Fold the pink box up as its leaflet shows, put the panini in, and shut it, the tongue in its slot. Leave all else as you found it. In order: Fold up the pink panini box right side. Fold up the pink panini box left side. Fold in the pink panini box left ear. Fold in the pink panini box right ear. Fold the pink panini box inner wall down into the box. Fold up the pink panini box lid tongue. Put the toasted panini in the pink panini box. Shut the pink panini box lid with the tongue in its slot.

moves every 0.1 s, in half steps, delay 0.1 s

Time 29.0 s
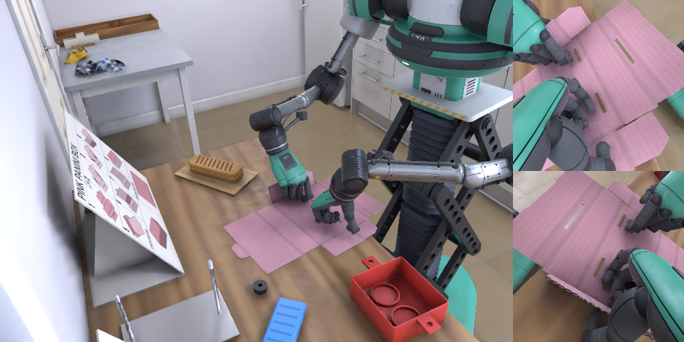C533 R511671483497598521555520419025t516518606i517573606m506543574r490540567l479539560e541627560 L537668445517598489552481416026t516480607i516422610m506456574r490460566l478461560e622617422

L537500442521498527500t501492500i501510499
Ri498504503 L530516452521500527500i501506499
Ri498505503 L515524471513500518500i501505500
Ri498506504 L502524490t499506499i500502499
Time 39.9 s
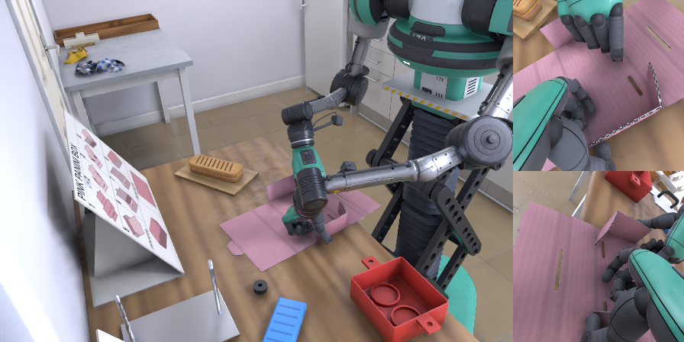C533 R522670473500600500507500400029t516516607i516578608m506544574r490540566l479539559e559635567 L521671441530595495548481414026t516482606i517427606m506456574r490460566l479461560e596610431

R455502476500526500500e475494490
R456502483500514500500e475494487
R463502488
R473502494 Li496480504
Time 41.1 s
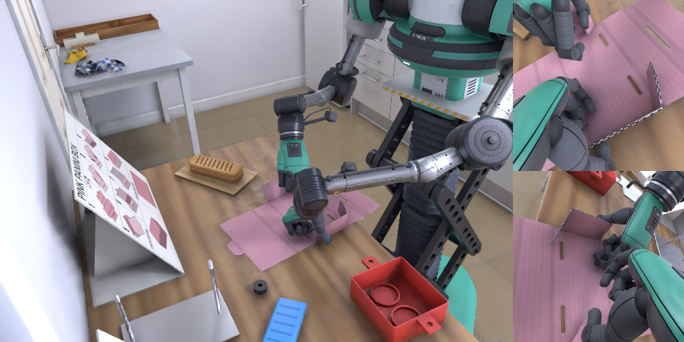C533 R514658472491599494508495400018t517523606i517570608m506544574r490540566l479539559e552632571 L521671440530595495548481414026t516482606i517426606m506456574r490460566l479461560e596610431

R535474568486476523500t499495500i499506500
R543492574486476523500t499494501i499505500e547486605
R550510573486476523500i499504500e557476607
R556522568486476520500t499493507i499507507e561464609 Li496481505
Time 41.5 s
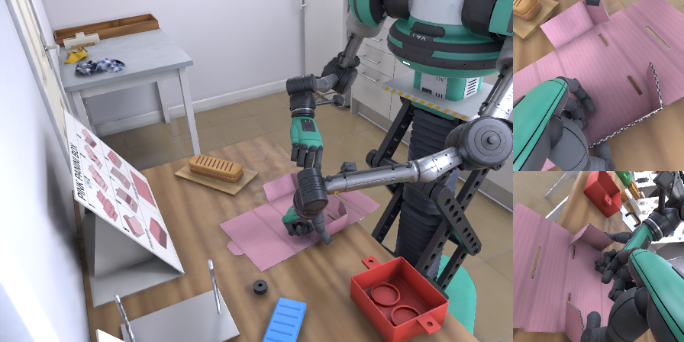C533 R523653486474594479528487405029t516516607i516577608m506544574r490540566l479539559e560629592 L521671440530595495548481414026t516482606i517426606m506456574r490460566l479461560e596610431

R561532561486476523500t499496504i499504504
R563542557486476523500t499493509i499508511
R560548551486476523500t500496505i500504505
R549548544486476523500t500494510i500503509 Lt501500500
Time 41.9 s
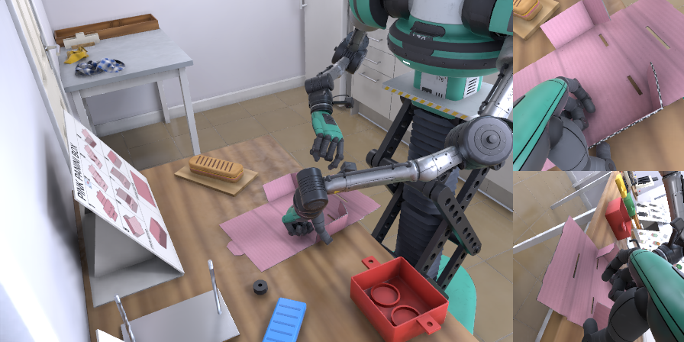C533 R535659497465587466544484412040t515510615i514586617m506543574r490540566l479539559e570618612 L521671440530595495548481414026t516482606i517426606m506456574r490460566l479461560e596610431

R540544537486476523500t500495507i500503505 Lt500500501
R530538532486476523500
R518538521486482523500e457454530
R505546509487490522500e463478509
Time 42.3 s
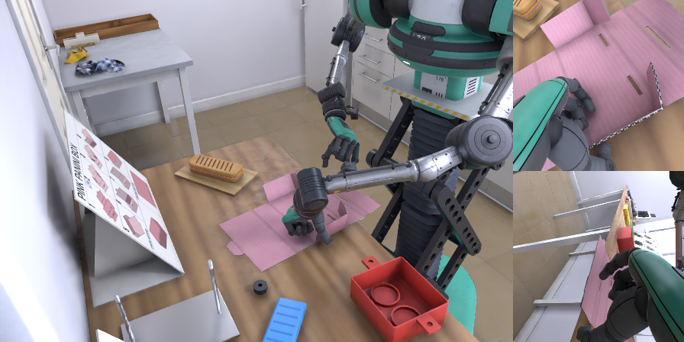C533 R544667504457575450562484423047t515504623i515589624m506543574r490540566l479539559e565606622 L521671440530595495548481414026t516482607i517426606m506456574r490460566l479461560e596610431

R494550500490496516500e466498495
R485546495e464506486 Lt500500499
R479534492498500501500
R477514489
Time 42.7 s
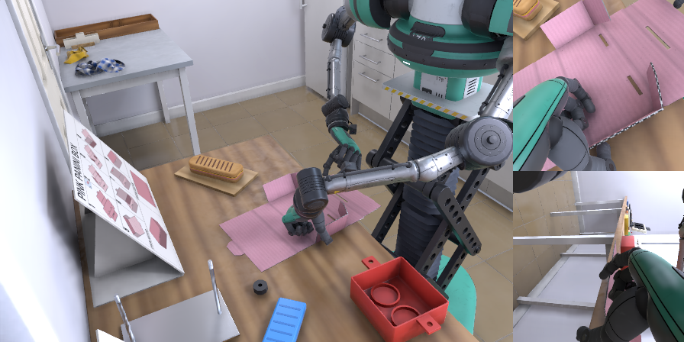C533 R542676503452569446564486425048t515504623i515589624m506544574r490540566l479539559e558606620 L521671440530595495548481414026t516482607i517426606m506456574r490460566l479461560e596610431

R479490489
R486468491502502499500 Lt501500500
R491454492505504496500
R489446494511504491500 Lt501499500
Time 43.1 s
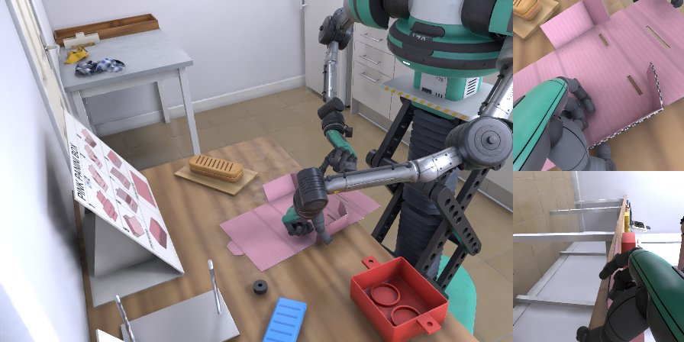C533 R540671502452570447563486424048t515504623i515589624m506544574r490540566l479539559e562608620 L521671440530595495548481414026t517482606i517426606m506456574r490460566l479461560e596610431

R481440490514504488500 Lt500499500
R474436488514504485500e514522485 Li496482505
R466438482514504485500i500500501e493526477 Lt499500500
R461440476514504485500e473530466
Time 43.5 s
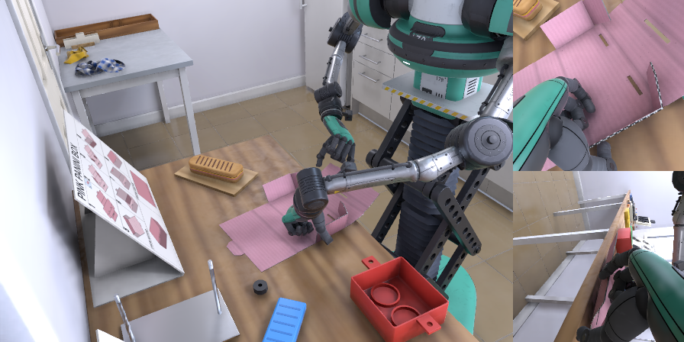C533 R537660500457578454561487421048t515504623i515589624m506543574r490540566l479539559e565612618 L521671440530595495548481414026t517482607i517426606m506456574r490460566l479461560e596610431

R450446470514504485500e454532453
R441456466514502483500e441532445
R436470463512502484500
R433486460511500482500
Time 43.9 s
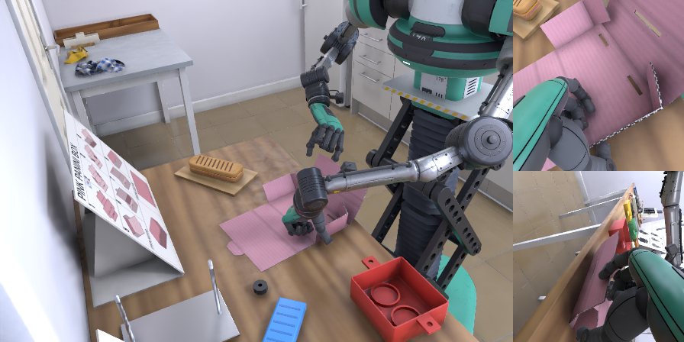C533 R526649494465587464558489419048t515504623i515590625m506543574r490540566l479539559e554618607 L521671440530595495548481414026t516482607i517426606m506456574r490460566l479461560e596610431

R445496468505500485500
R467500481
R488502495500500497500i500500499
hold
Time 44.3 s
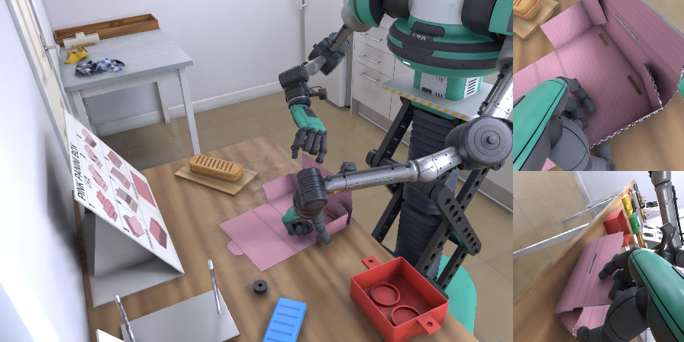C533 R520648490471590466557487419048t515504623i515589625m506544574r490540566l479539559e548620600 L521671440530595495548481414026t516482607i517426606m506456574r490460566l479461560e596610431

hold
hold
R477508498494498490500i499499500 L498524504t500499500i499495503
R460514497489494478500 L497526505t500493498i500504500m500500499r500500499l500500499
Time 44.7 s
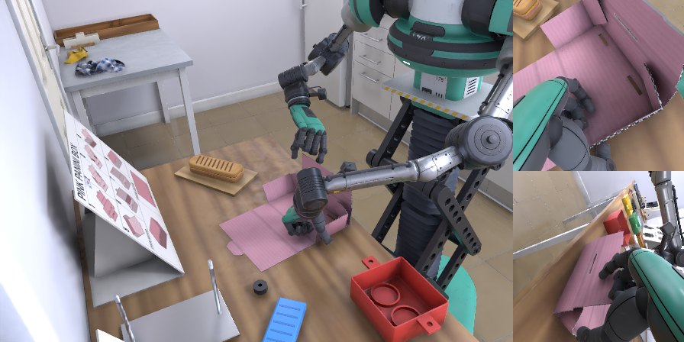C533 R519649490474590465557485419048t515504623i515590624m506544574r490540566l479539559e547620600 L521671441530595495548481414026t516482607i517426606m506456574r490460566l479461560e596610431

R449518497485494473500 Lt501486496i502511497m500500497r500500497l500500497
R449518494483494472500 L501522502t502483495i502512497
R451524487485496468500 Lt501485496i501509499m500500497r500500497l501500497
R459530475491496465500 Lm500500497r500500497l501499497
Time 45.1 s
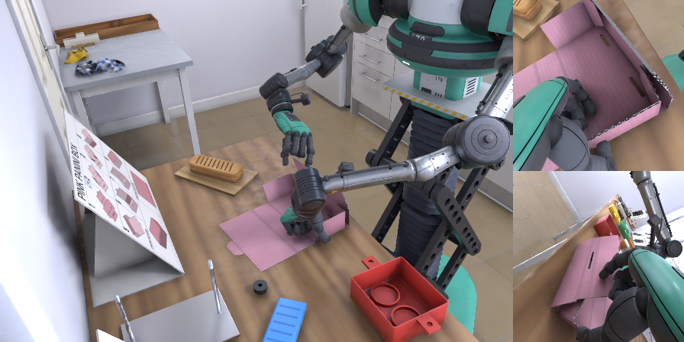C533 R510652488494589454556465425048t515504623i515590624m506543574r490540566l479539559e545622594 L521671441530595495548481414016t517478605i519436602m506456571r490460563l479461557e596610432

R479528457505498469500 Lt500492499i499499503m500500497
R497522444517498477500 Lt500495499i499497503m500500497r500500497l500500498
R505514454525500486500 Lt500497499i499495503m500500497r500499497l500500498
R503508473524502495500i500499501 Lt499500499i498495503m500500497l500500498
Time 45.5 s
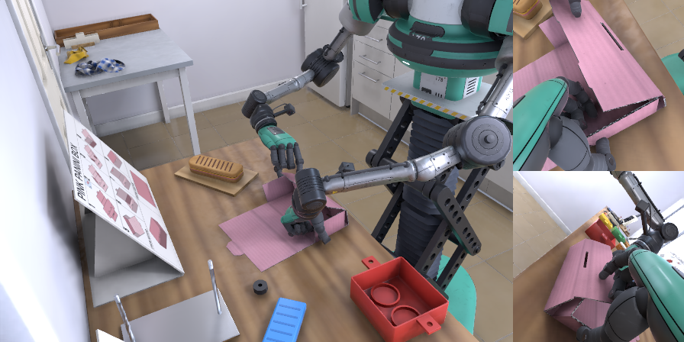C533 R509657479510592462551462423048t515504623i515589624m506544574r490540566l479539559e538623581 L521671441530595495548480414016t518476606i518434604m506456567r490460559l479460554e596610432

R498504486523504499500 Lt499501500i498494503l500499498
R498506489523502499500 Lt499502500m500499499r500498499l500499500
R498512489528502499500t498501500 Li498493503m500500502r500499501l500500501
R499518487533502501500i500501500 Lt500501500i499492503m500500503r500500502l500500503
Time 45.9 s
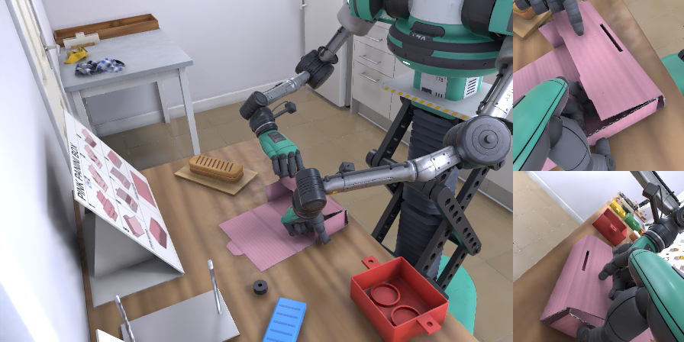C533 R510657478511597477549475417047t515504623i515588624m506544574r490540566l479539559e534621577 L521671441530595495548480414018t517478606i518436604m506456565r490458558l478459553e596610432

R499520490532498504500 Lm500500504r500501503l501501503
R501520492532494506500 Li498491504m500500503r500501503
R502520496531488505500 Lm500500503r500501503l500501502
R503518497531486502500t499500500 Lt500501500l500500502
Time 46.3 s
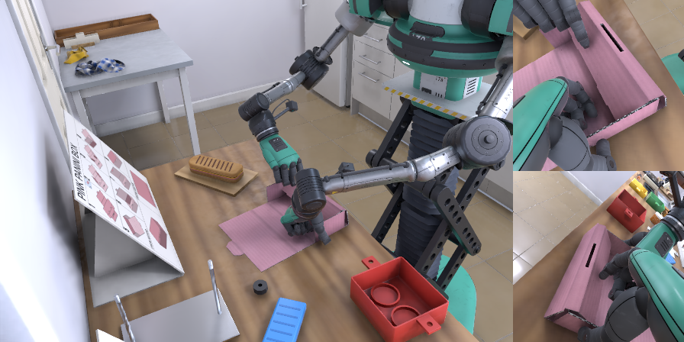C533 R510660477508600497551493415047t513504623i514590624m506544574r490540566l479539559e529619569 L521671441530595495548480414018t517479606i518436603m506456569r490459562l479460556e596610432

R504516499527486500500t501500500 Lm500500502r500500502
R506512500524490500500t502500500i501499500
R507512502523494502500t499500500 Lt500498500i499493504m500500502l500500501
R508512503524498503500t499500500 Lt500497500
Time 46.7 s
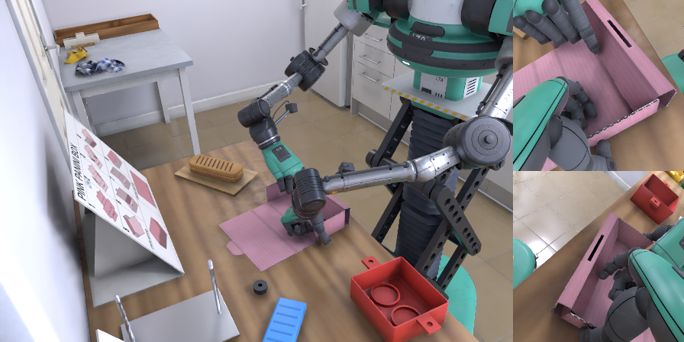C533 R512663478507598518558510419048t514504623i514590624m506544574r490540566l479539559e526616562 L521671441530595495548481414019t517480606i518436603m506456572r490459564l479460558e596610432

R508510506520492504500 Li498493504r500500501
R505504506514484504500
R508502506507486502500t503500500i502498500
R511504506t502500500
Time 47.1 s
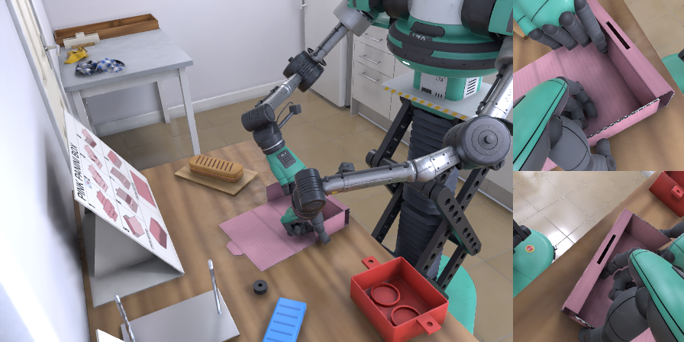C533 R513664479503596528563519425048t513504623i513591624m506544574r490540566l479539559e525615558 L521671441530595495548481414017t517478607i518435604m506456573r490459565l479460558e596610432

R508508506t499500500
R504510505t498500500
R500516503i503498501
R498522501t499501500
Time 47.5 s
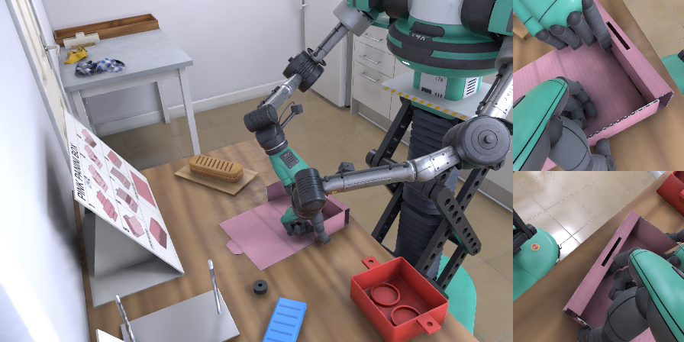C533 R514665479503596528563520425048t513504623i514589624m506543574r490540566l479539559e525615559 L521671441530595495548481414017t517478607i518435604m506456573r490459565l479460558e595610432

R498520501t500501500
hold
Ri502501500
hold
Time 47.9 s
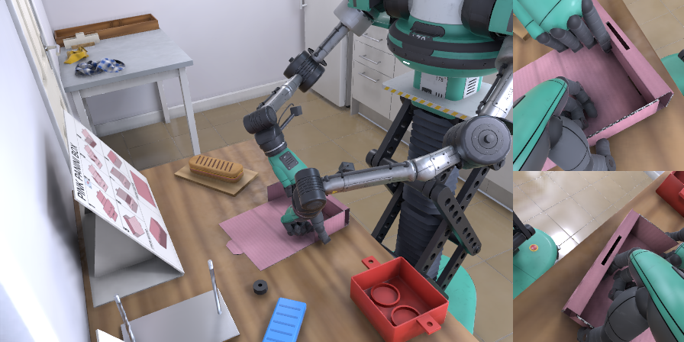C533 R514665479504596527564518425047t514504623i516588624m506544574r490540566l479539559e526615558 L521671441530595495548481414017t517478607i518435604m506456573r490459565l479460558e595610432

Ri502501501 L501516502497500497500
Ri501502501 L500502500504500505500t500501500i498492504m500500501l500500501
L497486500512500514500t500502500i498491504r500500501
Rt499502500 L501476502518502521500t499504500i499492502m500500501
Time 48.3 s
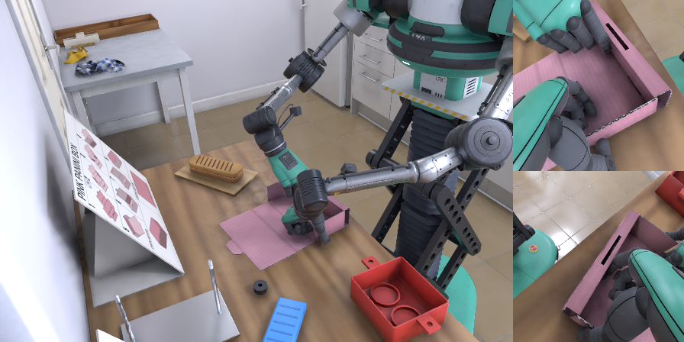C533 R514665479504596526564518425047t514504623i516587624m506543574r490540566l479539559e526616558 L520670442525597500548487413022t517479607i517429607m506456573r490459565l479460559e598611431

Ri501503501 L508470503524504524500t500501499i500497500m500500501
Rt497502500 L518474511527506524500t499504500i499496500
Ri500503501 L520474514530506525500t500503500
Rt496501500i500503500 L526476517527506524500t499505502i499495502
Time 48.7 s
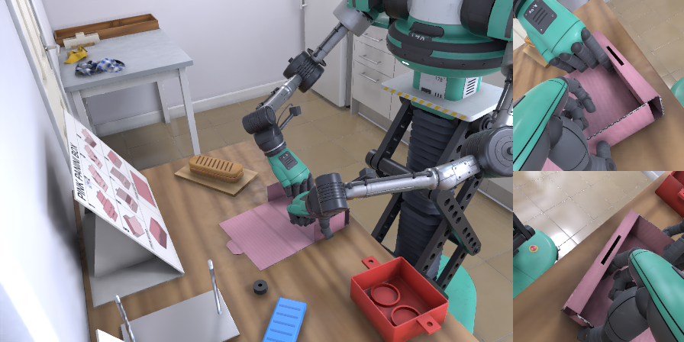C533 R514665479504596526564518425046t513505623i516588625m506543574r490540566l479539559e526616559 L523664445506598519544515412029t516483607i516423608m506456574r490459566l478460559e607616429

Rt497501500i500504500 L529476518527508524500t500502501i500498500
L529480515523508520500t499503503i499497503
Ri500504500 L524484509522506516500t499503504i499497504
R501516502 L521488508519506513500
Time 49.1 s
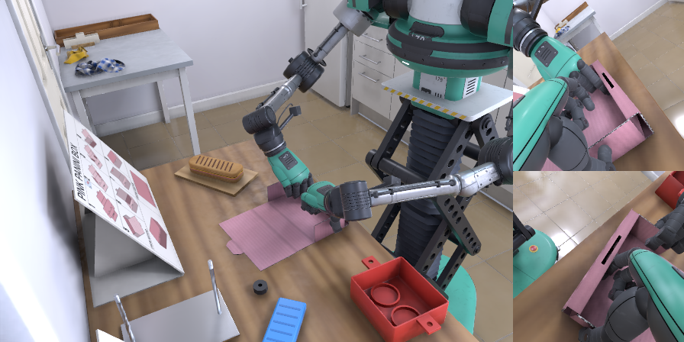C533 R514665479504596526564518425047t512504623i515588624m506543574r490540566l479539559e526616559 L528660448494595532538532413034t515487610i515419611m506456574r490459566l478460559e616620429

Ri500505500 L522490510519508513500
L525492513516510512500
R501516502 L526496515511510512500
L519504515495504504500
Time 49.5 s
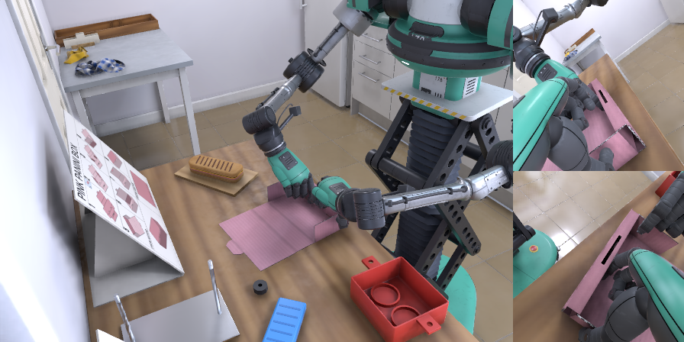C533 R514665479504596526564518425047t512504623i515588624m506544574r490540566l479539559e526616558 L532658451488590542529544415036t515488612i515418613m506456574r490459566l478460559e621622430

Ri500506500 L509512513482498497500
L501514510478496496500
L500514506479498494500
Ri500507500 L498516504483500493500
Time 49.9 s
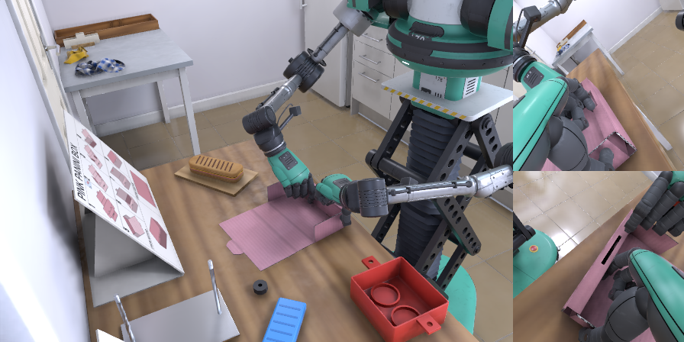C533 R514665479504596526564518425047t512504623i515588624m506544574r490540566l479539559e526616558 L534660453490595528531530410036t515488612i515418612m506456574r490459566l478460559e624623430

L497516503488502495500
Rt499502500 L498520501492502497500
L498524501t500499500i500501502
Ri500508499
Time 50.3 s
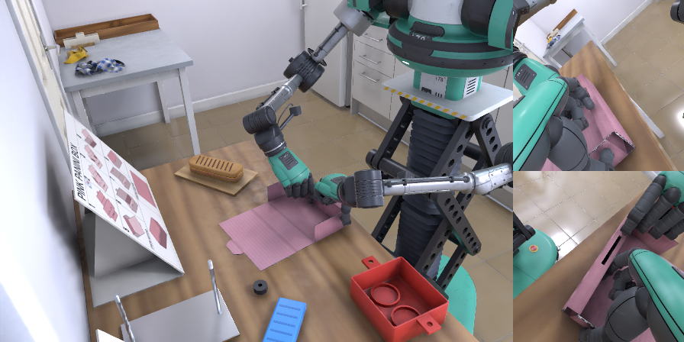C533 R514665479504596526564518425047t512504623i515588624m506543574r490540566l479539559e526615558 L534661453491596525530527408037t515489612i515418610m506456574r490459566l478460559e623622429

L500524500
Li500501504
Ri500509500
R500514500504500502500 L500520500i500501505
R497504500 L503508495500500497500
R491494502 L502496487503498497500
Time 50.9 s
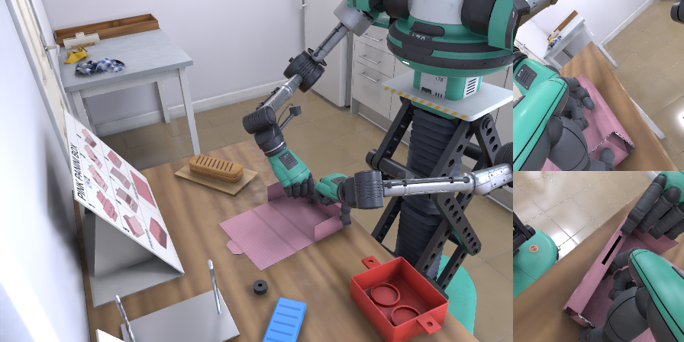C533 R514665479504596527563518425046t512505623i515588624m506544574r490540566l479539559e525616558 L534661453491596526530527409037t515489612i515418611m506456574r490459566l478460559e623622429

R489488502 L493494482499488493500i501502503
R489482499t503499500i500504499 L483494483492480485500
R486474499i500496500 L485500489483486480500
R483468499501502502500t503499500i500493500 L493510498477496477500t500501500i500502499
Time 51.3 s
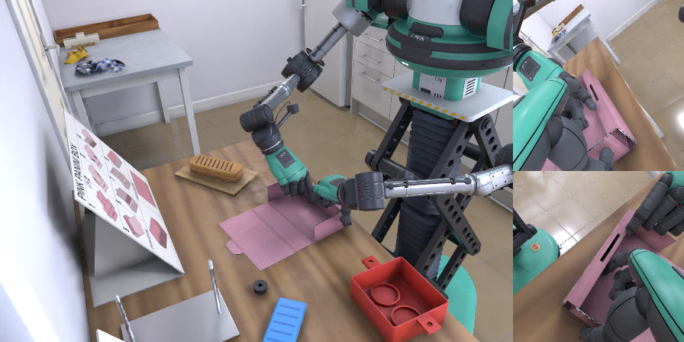C533 R512663479504596528564519425050t513505623i515597624m506544574r490540566l479539559e524614558 L532659450495597524540524411035t515488612i516419615m506456574r490459566l478460559e622621428

R482456500500508503500t501499500 L497514503476502476500i500500498
R482444500498516501500t500499500 L497516503476502476500t500499498i499500496
R480438496497526503500t499500500 L490518495474496480500t500497499i499500500
R477442486497534505500t500500499i500498498 L482522489473488484500t500493499i500505500m500500498r500500498l500500499
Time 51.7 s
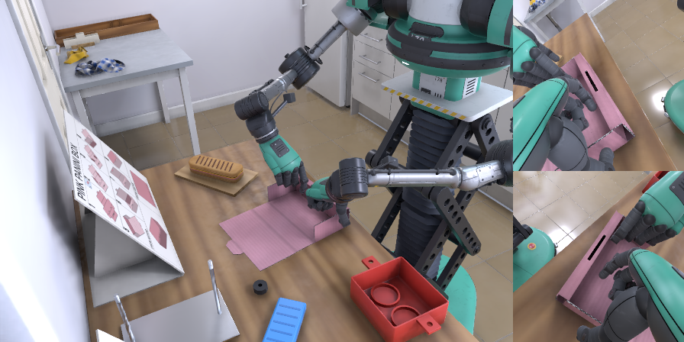C533 R507652479505596527555520419048t514504623i515590624m506543574r490540566l479539559e522612559 L531663449513599505543499409034t515487611i515420613m506456574r490459566l478460559e615618428

R469458471495538507500t501503500i500496500 L474526485468486488500t500499501i500501500m500501500r500500501l500501500
R462476459495538507500t501508501i500491500m500500498r500500499l500500499 L471526485468488491500t500496500i501505498m500500499r500500499l500500499
R458492452497538505500t501502497i500497495m499500500r500500501l501500500 L478516493478492496500t501491498i502509496m500500497r500500497l501500497
R455502449497538505500t500502493i500498492m500500501 Lt501487497i502513496m500500497r500500497
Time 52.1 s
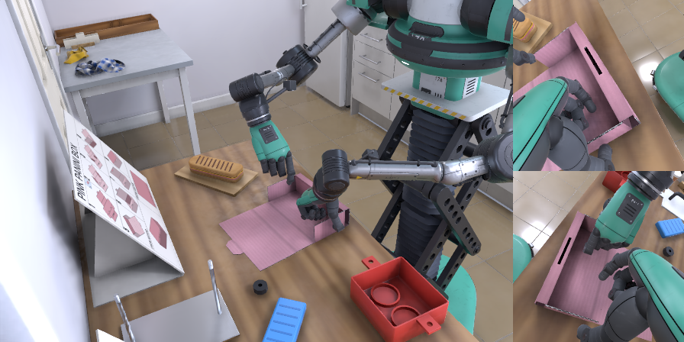C533 R500646472507597523530519407038t515510623i515582622m506544573r490540565l479539559e521610556 L527668445521597487549478416025t515481610i516426611m506456573r490459564l479461558e608616429

R455506446495538507500t500499492i500501492m500500501r500500501l500500501 L500500500t500505498i499495498m500500502r500500502l500500502
R454510444497538508500t499503491i500498492 Lt500506497i499493498r500500502l500500502
R454512444497538508500t500504491i500497493 Lt500510500i499490500r500500502
R454516444495538507500t500506498i500495499m500500499r500500499l500500499 L500500500r500500501l500500501
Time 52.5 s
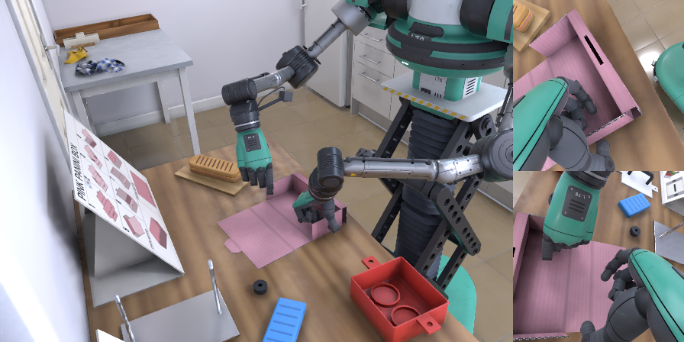C533 R492647462509598519507519402036t515511613i515581612m506544574r490540566l478539560e521608548 L527668445520597486550478416027t516482608i516424609m506457574r491460565l479461558e609616429

R451516444494538508500t501513497i502488497m500500497r500500497l501500498 Lt500503501
R450518443495538510500t501504496i501496497m500500501r500500499l501500500
R450518443495538510500m500500501r500500501l500500501
R451524444495538510500i500500499l500500501
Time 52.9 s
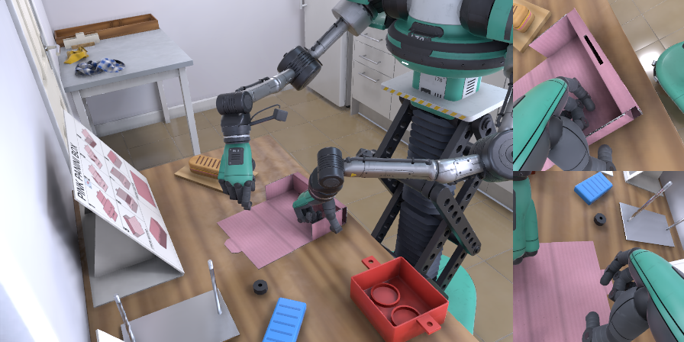C533 R482650450509599514480515403023t516520608i517573608m506543574r490540565l479539559e522605538 L526668445520597486549478416032t516485608i516421609m506457574r490460566l479461559e609616429

R455538449495538510500t500502499i500499500
R463552458497536508500t500505499i501494499m500500499r500500499l500500499
R476558470497538508500t500501500i500499500m500500501r499500500l501500500
R487556479495538510500t500501500i500498500m501500500r500500499
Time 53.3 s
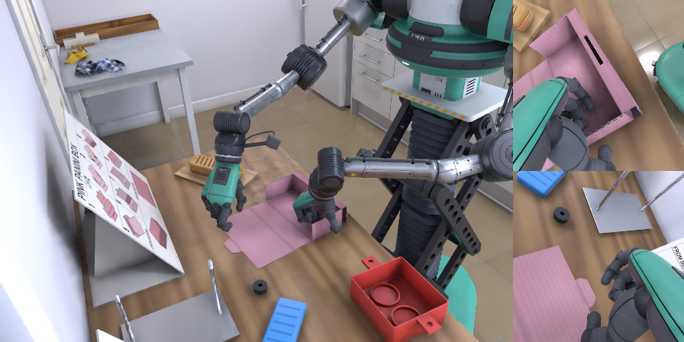C533 R473658440508599509454512412021t516521606i517571607m506544574r490540566l479539559e525601527 L526668445520597486549478416032t516485608i516421609m506457574r490460566l479461559e609616429

R494546487495538510500t501507498i501493498m500500498r500501498l500501498
R498536491494536508500t500499500i500500501m499500500r500500501l500500501
R502520496497522505500t500499501i499503501m500500501r500500501l500500501
R502508499t500497501i499505501
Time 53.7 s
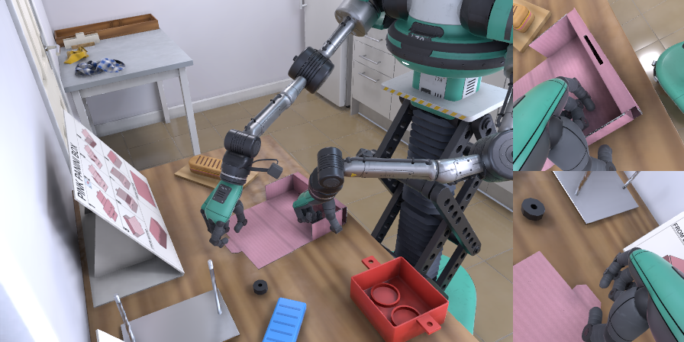C533 R472667437505600504433506426018t516523606i517568607m506543573r490540565l479539559e529603525 L526668445520597486549478416032t516485608i516421609m506457574r490460566l479461559e609616429

hold
hold
R497514508502500499500 L498510507
R495524515503500497500 L496518511
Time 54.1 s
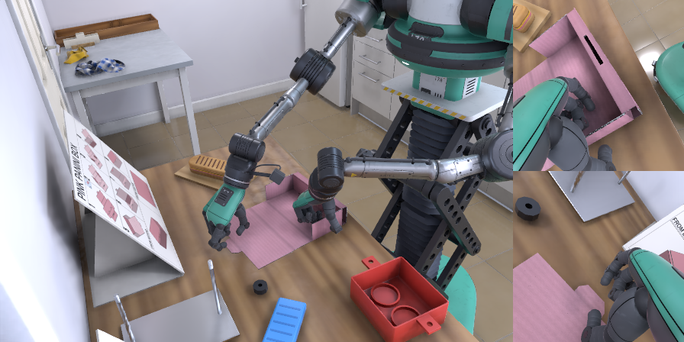C533 R472668437504600505432506427021t517522606i517572607m507544575r490540566l479539560e529603525 L526668446520597486550478416032t516485608i516421609m506457574r490460566l479461559e608617429

R498526513505500496500 L498520510
R502516506505500496500 L500516503
R507508505e494498505 Li499496501
R509504508e490510522 L503514497i499494502
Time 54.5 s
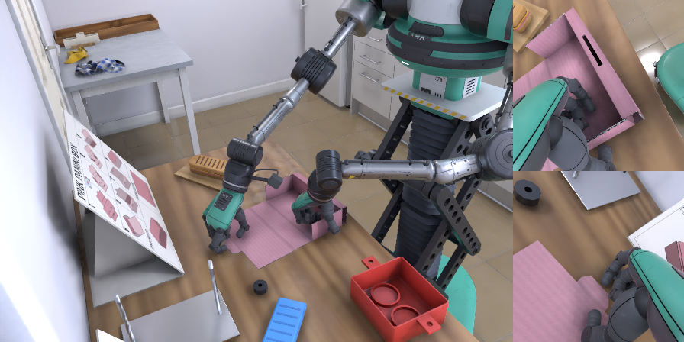C533 R472672439506600507432510427021t517522606i517572607m507544575r490540566l479539560e529602524 L526670447520597487550479416030t516485608i517425607m506457574r490460566l479461559e608617430

R511504509500500500500e492518528
R512504508498500501500e497520527 Li499493504
R509504508494500505500i500497500 Li498492504
R507502505489500509500i501495500 Li498491504
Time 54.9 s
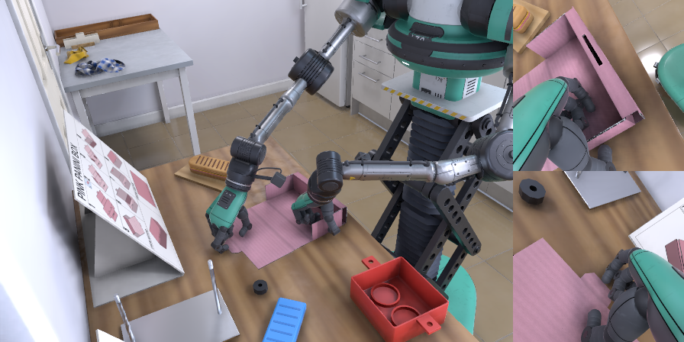C533 R474671441504600505432506427024t517522606i516577608m507544575r490540566l479539560e527606530 L525670447519597488550480416030t516485608i517425607m506457574r490460566l479461559e608617430

R507500505486500512500i501493499 Li497490504
R508498503485500513500i501491498 Li497489505
R510500505483500514500i502490498 Li497488505
R512500505483498514500i502489497
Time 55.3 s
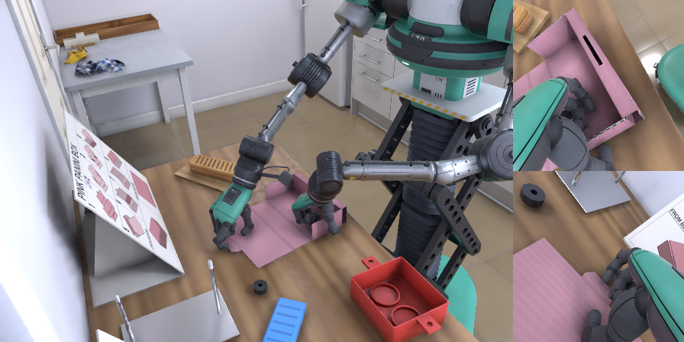C533 R474671441496600496431494427024t517522606i516578610m507544575r490540566l479539560e528612538 L526670447519597488549480415030t516485608i517424608m506457574r490460566l479461559e608617430

R516498510485498513500t500504499i501492498m500500499r500500499l500500499 Li496487504
R521496511489498509500t501512497i503484495m500500497r500500497l500500497 Li496486504
R525502513502498499500t502519493i504476490l501500497
R527510513514500488500t502514496i504478492m500500497r500500497 L502514499i496485504
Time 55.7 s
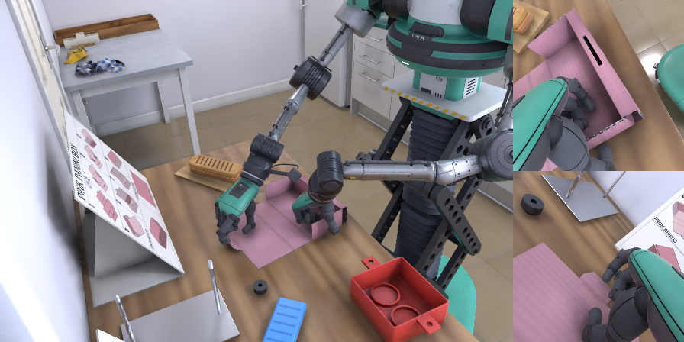C533 R476668442488598487433482428009t517532603i517570606m507544572r490540564l479539557e529616545 L526670447519597488549480415030t516485608i516424608m506457574r490460566l479461559e608617430

R522518513520500483500i502487495m500500497r500500497l501501498 Li496485504
R508504503517500483500t499484505i498513505m500500502r500500502l500500502 Li496484504
R504504505517500483500t498482505m500500502r500501503l500500502
R504504505517500483500i498512505l500499503 Li496484503
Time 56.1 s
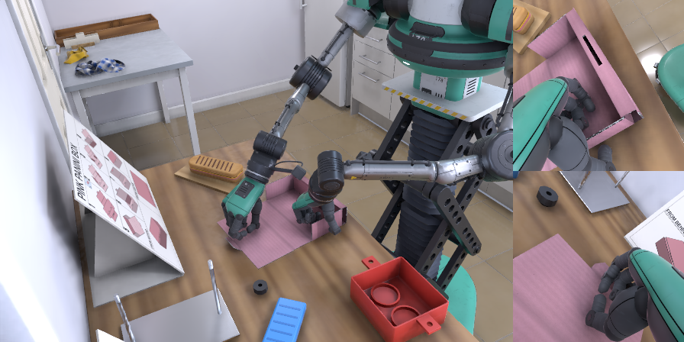C533 R480670445498600498431497427008t518532604i518565605m507543572r490540563l479539557e528614542 L526670447519597488550480415031t516485608i516423609m506457574r490460566l479461559e608617430

R501504502517498486500m499500502r500500502 Li496483503
R497504500514500488500l500500501
R496502501509500492500 Li496483503
R495502504 Li496483503
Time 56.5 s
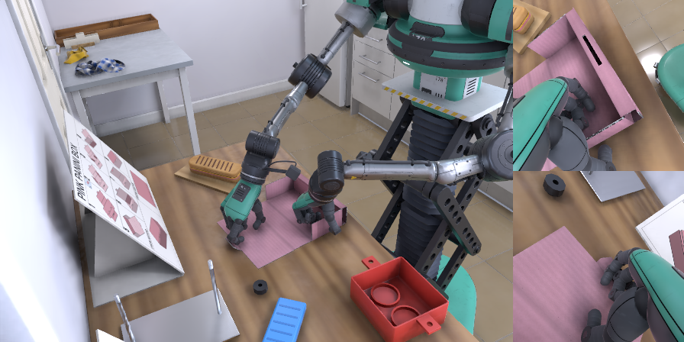C533 R481671445508599509432512428021t517522606i517572608m506543574r490540566l479539559e528611537 L526670447519597488550480415031t516485608i516422609m506457574r490460566l479461559e608617430

R494502505 Li496482503
R492504507
R492504507
R492502507
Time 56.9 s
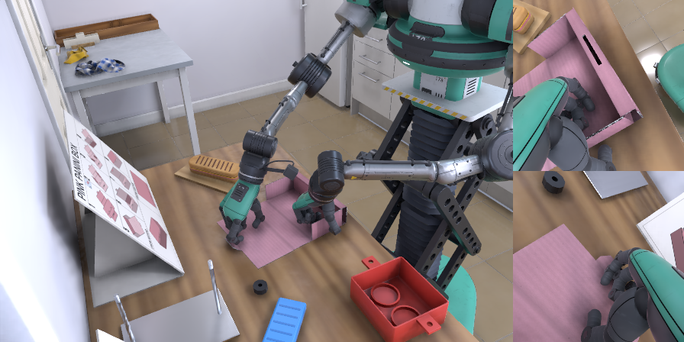C533 R481671446508599509432512427021t517522606i517572607m506543574r490540566l479539559e527611537 L526670447519597488550480416031t516485608i516422609m506457574r490460566l479461559e608617430

R492502507 Li496482503
R494502505
Ri499500500
hold
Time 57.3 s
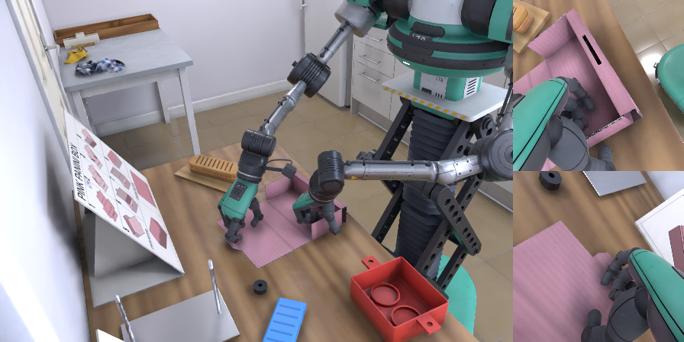C533 R480671448508599509432512427021t517522606i517572607m506543574r490540566l479539559e527611538 L526670447519597488550480415032t516485608i516421609m506457574r490460566l479461559e608617430

R497502500
Li496481503
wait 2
R494504500
hold
Ri499500501
hold
